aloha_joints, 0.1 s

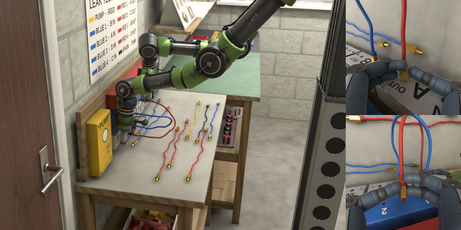R joints -21 24 72 -25 -101 -78, 590 -41 1017, 0 26 -97, -9 96 26, 4, tips 0 -12 126, 12 9 131, -12 10 131. L joints -10 31 41 -6 -66 -78, 635 53 909, 8 -58 -81, 7 82 -57, 9, tips 0 16 128, 12 -3 125, -12 -15 132. Torso joints 837. Base. Camera 184 1411 1614, 18 -90 -40, -98 -21 2
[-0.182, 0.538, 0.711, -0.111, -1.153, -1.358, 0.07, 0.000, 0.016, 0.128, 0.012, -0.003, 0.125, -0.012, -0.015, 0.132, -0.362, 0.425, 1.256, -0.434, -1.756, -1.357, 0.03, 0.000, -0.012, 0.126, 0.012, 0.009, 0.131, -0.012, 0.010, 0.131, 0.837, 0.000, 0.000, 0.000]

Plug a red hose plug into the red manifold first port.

[-0.183, 0.538, 0.712, -0.111, -1.155, -1.357, 0.21, 0.000, 0.021, 0.128, 0.012, -0.026, 0.129, -0.012, -0.021, 0.131, -0.361, 0.424, 1.259, -0.434, -1.757, -1.358, 0.00, 0.000, -0.003, 0.121, 0.012, 0.000, 0.125, -0.012, 0.000, 0.125, 0.837, 0.000, 0.000, 0.000]
